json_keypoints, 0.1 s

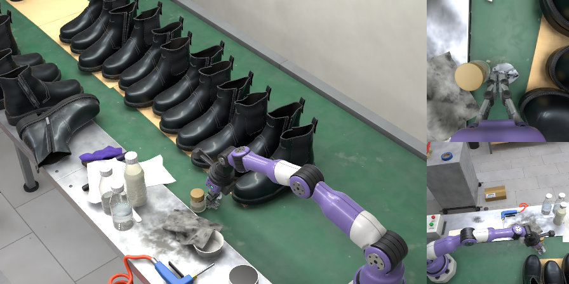R 427 -318 12, 27 -20 -94, -59 -80 0, 1. Camera 211 1052 1402, 11 -75 -65, -99 -11 -4
{"arm": {"points": [394.3, -293.9, 125.5, 432.9, -309.3, 12.5, 420.2, -326.5, 12.5]}}

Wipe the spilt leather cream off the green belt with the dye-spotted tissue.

{"arm": {"points": [405.2, -304.1, 125.4, 443.6, -320.5, 12.5, 431.6, -336.5, 12.5]}}
